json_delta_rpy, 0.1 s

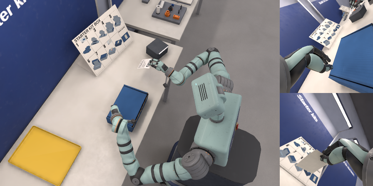R 544 -282 965, 92 -16 -37, 37 -6 93, 0, tips 13 32 104, 21 39 104, 3 43 105. L 595 102 940, 20 -23 -95, -69 66 -31, 8, tips 12 -29 105, 17 -50 105, 4 -50 105. Base. Camera 234 584 2137, 21 -47 -86, -91 -41 0

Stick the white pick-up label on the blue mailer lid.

{"right": {"position": {"x": 1.9, "y": 14.1, "z": 0.8}, "rotation": {"roll": 0.1, "pitch": 0.1, "yaw": 0.6}}}
